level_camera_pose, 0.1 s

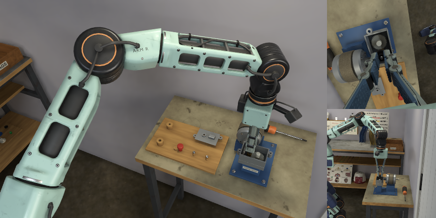R 202 651 485, 1 100 0, -43 0 -90, 12. Base. Camera 773, -5 71 70, 100 8 0
R551663371501600500457500410012 B500500500

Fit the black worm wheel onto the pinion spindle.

R551664371502600500457501410010
